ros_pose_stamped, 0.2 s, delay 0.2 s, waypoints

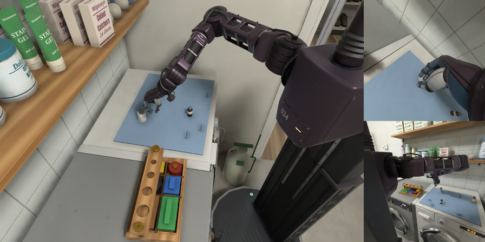R 457 -352 975, 0 0 -100, 92 -39 -1, 9, tips 12 29 105, 20 50 105, 5 50 105, -8 34 56, -17 33 50. Base. Camera 520 323 1603, -18 -67 -72, -96 27 -1
pose: {position: {x: 0.4570, y: -0.3518, z: 0.9747}, orientation: {x: -0.835, y: -0.551, z: 0.001, w: 0.003}}
gripper: {position: 0.0086}
thumb: {thumb_x: 0.0123, thumb_y: 0.0288, thumb_z: 0.1047}
index: {index_x: 0.0197, index_y: 0.0499, index_z: 0.1052}
middle: {middle_x: 0.0051, middle_y: 0.0500, middle_z: 0.1053}
ring: {ring_x: -0.0081, ring_y: 0.0339, ring_z: 0.0556}
little: {little_x: -0.0175, little_y: 0.0328, little_z: 0.0498}
base: {forward: 0.0000, left: 0.0000, turn_left: 0.000}

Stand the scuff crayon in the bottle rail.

pose: {position: {x: 0.4302, y: -0.4482, z: 0.9647}, orientation: {x: -0.836, y: -0.548, z: 0.001, w: 0.002}}
gripper: {position: 0.0089}
thumb: {thumb_x: 0.0125, thumb_y: 0.0285, thumb_z: 0.1046}
index: {index_x: 0.0197, index_y: 0.0498, index_z: 0.1052}
middle: {middle_x: 0.0052, middle_y: 0.0502, middle_z: 0.1053}
ring: {ring_x: -0.0083, ring_y: 0.0339, ring_z: 0.0559}
little: {little_x: -0.0173, little_y: 0.0329, little_z: 0.0498}
base: {forward: 0.0001, left: 0.0001, turn_left: 0.001}
